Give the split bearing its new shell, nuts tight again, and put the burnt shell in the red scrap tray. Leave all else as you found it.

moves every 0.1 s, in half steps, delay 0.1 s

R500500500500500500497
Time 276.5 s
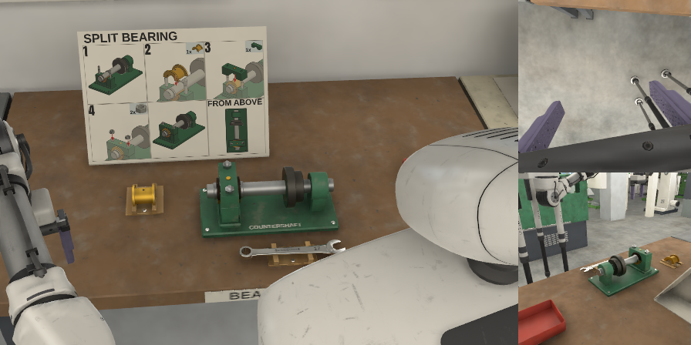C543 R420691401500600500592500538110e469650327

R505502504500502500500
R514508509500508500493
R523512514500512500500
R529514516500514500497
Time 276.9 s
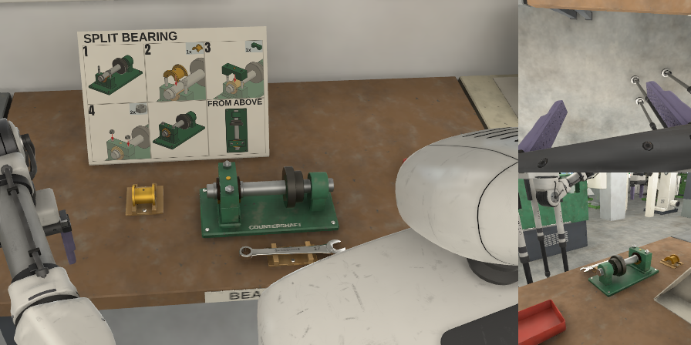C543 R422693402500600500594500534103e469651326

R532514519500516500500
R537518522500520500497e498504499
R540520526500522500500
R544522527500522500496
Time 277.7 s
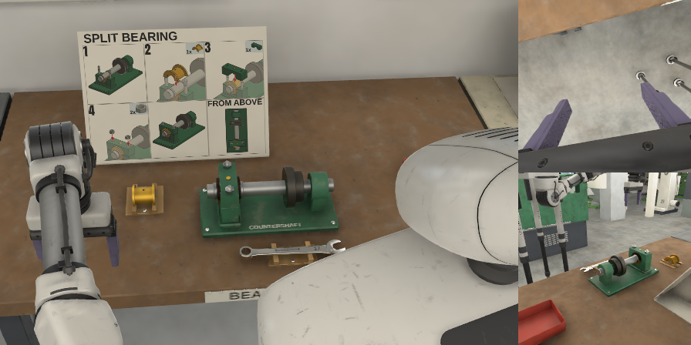C543 R438700411500600500600500508090e468653327

R552528536500528500500
R552530536500528500496e490512518
R553530536500530500500
R555532537500530500497
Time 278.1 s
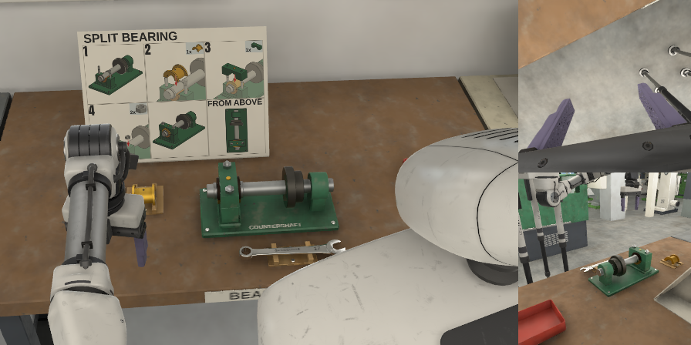C543 R449707419500600500599500485083e465656331

R557530537501532498500e488514525
R560530536501532498497
R562530537500532500500
R564532537500532500496e486514536
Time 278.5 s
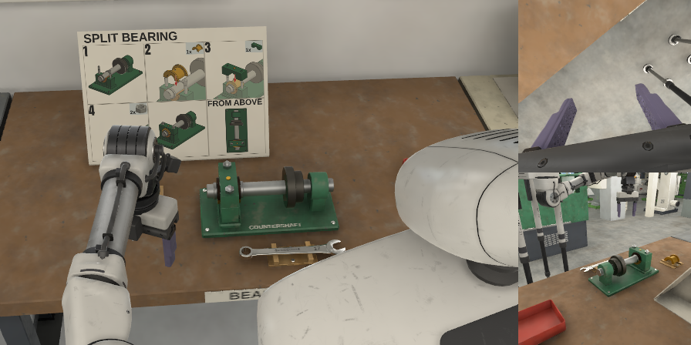C543 R460712426500600500594500466077e464658335

R561532539500532500500
R562530537500532500497
R562530537500534500500e488514542
R563530539501534498497
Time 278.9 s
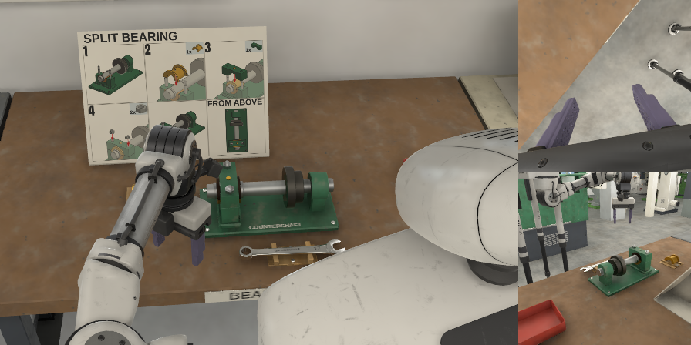C543 R474719434499600499582500443070e460662345

R561532539501532498500
R561532539500532500496e493514554
R559532538500532500500
R561530539500532500497
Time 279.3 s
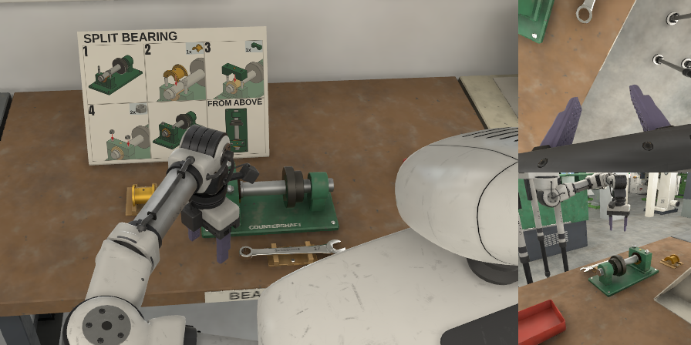C543 R486725442500600499568500426063e459665356

R560532536500530500500e498514558
R558530535502530501497
R554530534503528499500
R554526534501528498496
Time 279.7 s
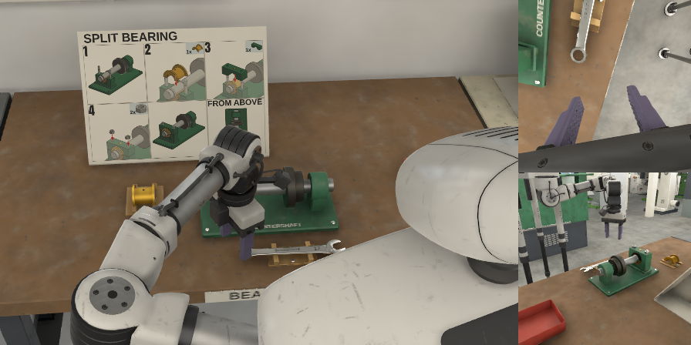C543 R497731448499600500553500415057e459667365

R552526534500528500500e507510557
R550526533500526500497
R546524532500524500500
R545522529500524500497
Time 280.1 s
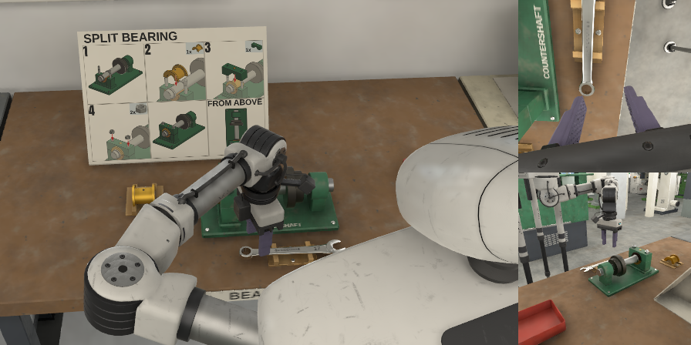C543 R507736455500600500536500407050e460670377

R542520526502522501500
R539518523502520501496
R536516520500518500500e512506535
R534516519500518500497
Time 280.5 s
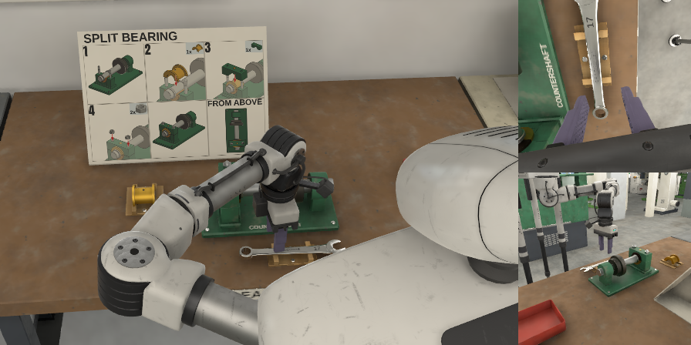C543 R515740460499600500521500402043e462674386

R530514518500516500500
R524512516500514500500
R518508510501510498500
hold
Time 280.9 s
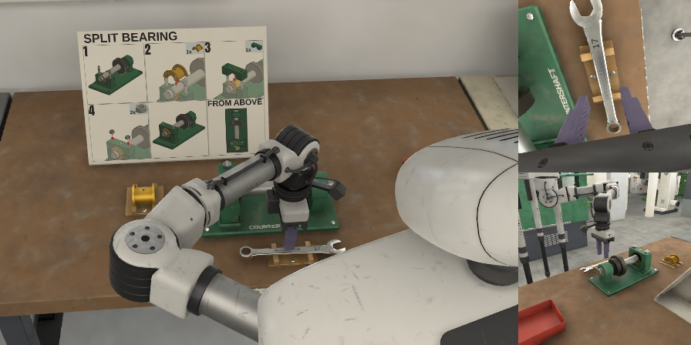C543 R521743464500600500510500401040e465675393

hold
hold
R497512501500500500497
R496524501500500500494
R494532498e499508502
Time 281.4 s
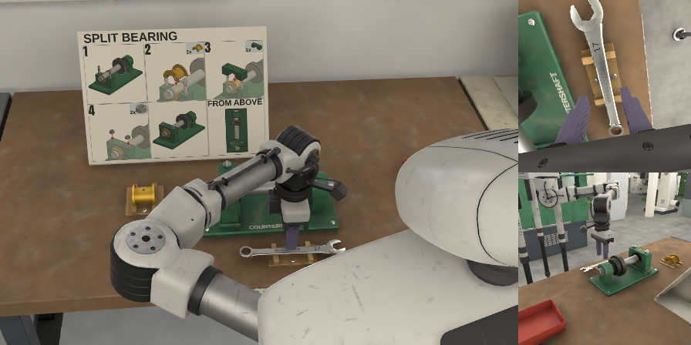C543 R521744464500600500510500400040e465676393

R494530498
R496524499500500500504
R498520499
R500516500
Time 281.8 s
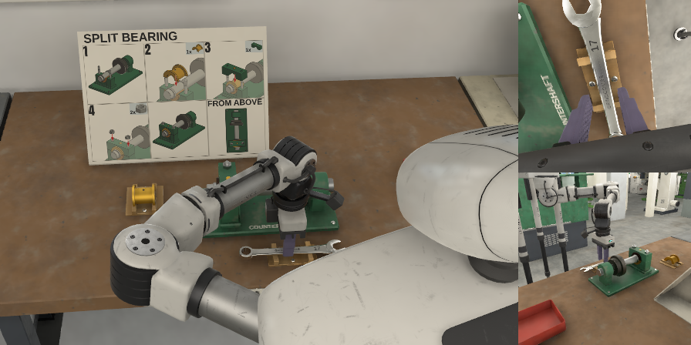C543 R520750463500600500510500400034e464679393

R502516501
R500516500
R500516500
hold
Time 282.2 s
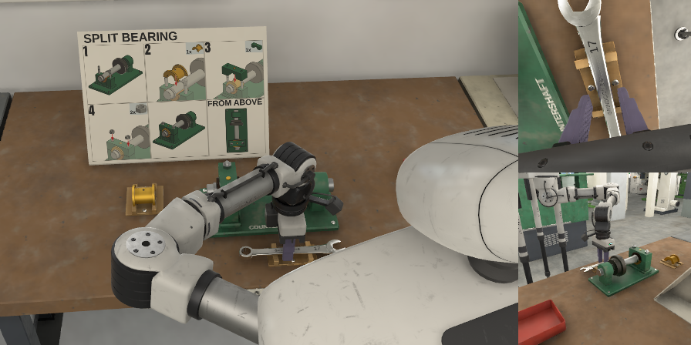C543 R520753464500600500510500400034e464680394

R500504500
hold
hold
R500500500500500500466
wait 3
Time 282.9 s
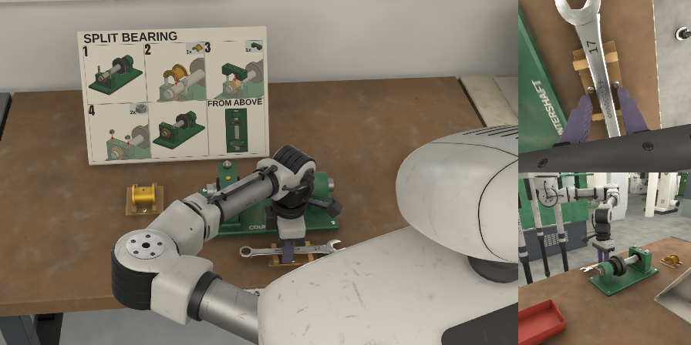C543 R520754463500600500510500400034e464681394

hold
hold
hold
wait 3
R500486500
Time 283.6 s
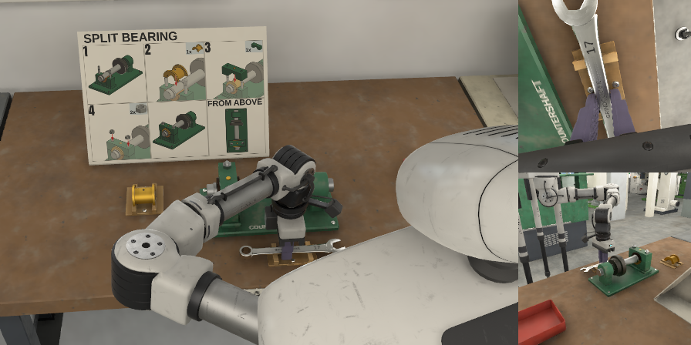C543 R520754463500600500510500400017e464681394

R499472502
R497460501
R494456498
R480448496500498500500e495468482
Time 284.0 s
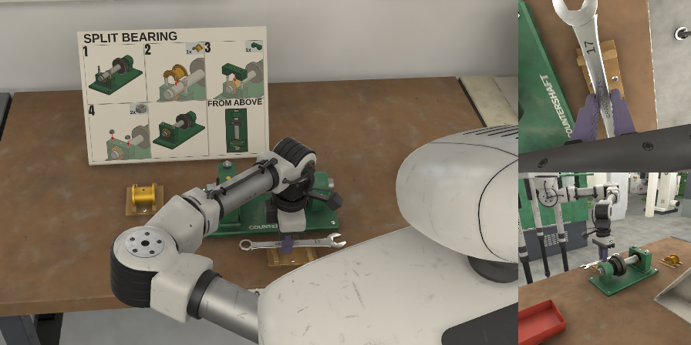C543 R520749464500600500510500400018e464679393

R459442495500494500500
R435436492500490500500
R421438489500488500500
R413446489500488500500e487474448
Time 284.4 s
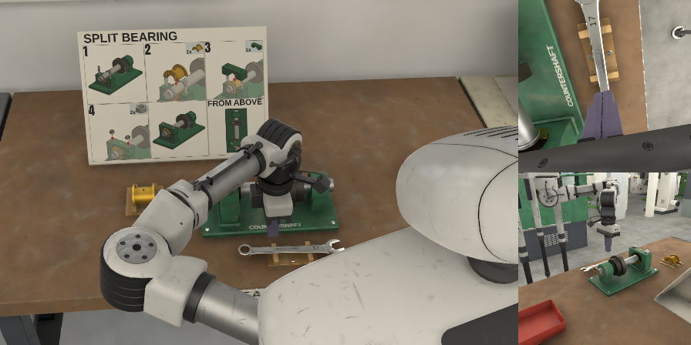C543 R509735462500600500515500401000e462672384

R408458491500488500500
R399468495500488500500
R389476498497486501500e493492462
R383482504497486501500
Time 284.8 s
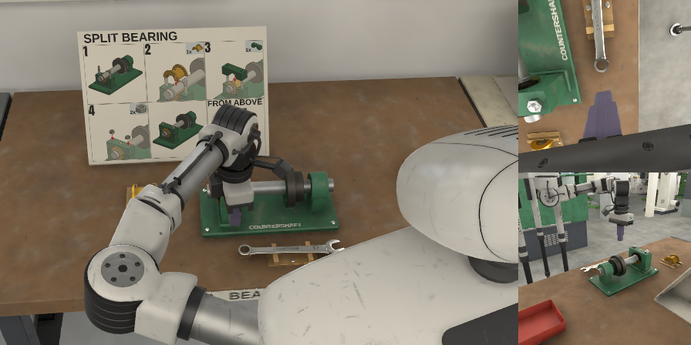C543 R489728461500600500524500403000e460669375

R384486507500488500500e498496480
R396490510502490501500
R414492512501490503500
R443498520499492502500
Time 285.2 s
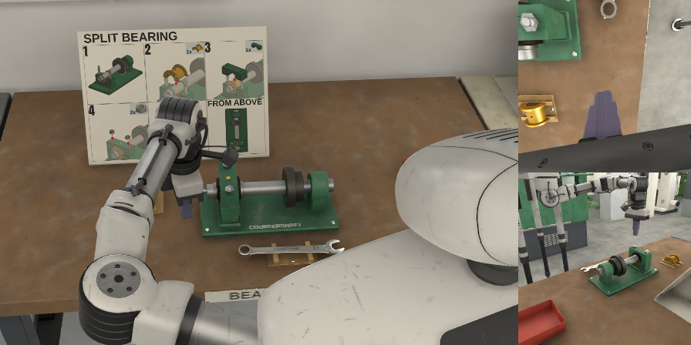C543 R468726463500600500532500405000e459669372

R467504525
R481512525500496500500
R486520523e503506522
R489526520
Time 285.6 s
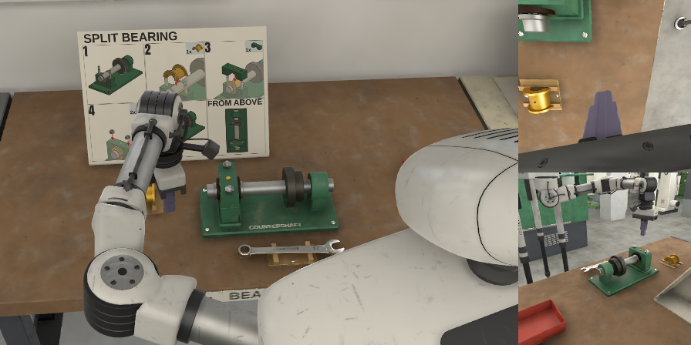C543 R462728467500600500535500406000e460671377

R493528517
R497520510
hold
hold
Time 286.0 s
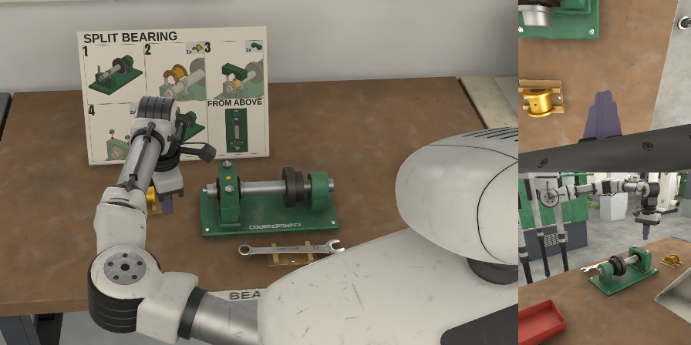C543 R461731470500600500534500406000e460673379

hold
R522498490500502500514
R546496481500506500515
R565492475500510500500
R569494476500512500521e499486485
